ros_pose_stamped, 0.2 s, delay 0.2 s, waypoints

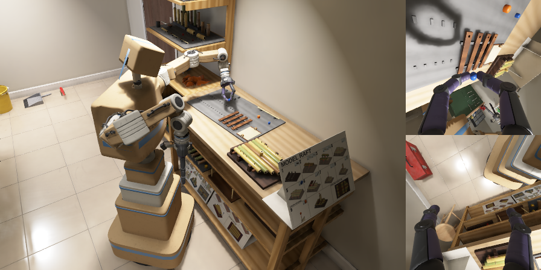R 323 -278 186, 0 -7 -100, -32 95 -7, 126, tips 0 -74 146, 0 74 147. L 414 485 118, 31 -66 -69, 79 -23 57, 10, tips 0 14 146, 0 -13 146. Base. Camera 592 -1091 1010, -17 78 -60, 97 22 1
right_pose: {position: {x: 0.3235, y: -0.2781, z: 0.1858}, orientation: {x: 0.161, y: -0.986, z: 0.034, w: 0.006}}
right_gripper: {position: 0.1261}
right_thumb: {thumb_x: 0.0000, thumb_y: -0.0744, thumb_z: 0.1461}
right_index: {index_x: 0.0000, index_y: 0.0737, index_z: 0.1467}
left_pose: {position: {x: 0.4144, y: 0.4846, z: 0.1178}, orientation: {x: 0.782, y: 0.482, z: -0.043, w: 0.394}}
left_gripper: {position: 0.0096}
left_thumb: {thumb_x: 0.0000, thumb_y: 0.0135, thumb_z: 0.1459}
left_index: {index_x: 0.0000, index_y: -0.0126, index_z: 0.1464}
base: {forward: 0.0000, left: 0.0000, turn_left: 0.000}

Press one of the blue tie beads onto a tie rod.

right_pose: {position: {x: 0.3229, y: -0.2774, z: 0.1861}, orientation: {x: 0.163, y: -0.986, z: 0.033, w: 0.007}}
right_index: {index_x: 0.0000, index_y: 0.0736, index_z: 0.1468}
left_pose: {position: {x: 0.4138, y: 0.4850, z: 0.1175}, orientation: {x: 0.785, y: 0.480, z: -0.039, w: 0.390}}
left_gripper: {position: 0.0000}
left_thumb: {thumb_x: 0.0000, thumb_y: 0.0086, thumb_z: 0.1442}
left_index: {index_x: 0.0000, index_y: -0.0052, index_z: 0.1438}
base: {forward: 0.0037, left: 0.0010, turn_left: -0.028}
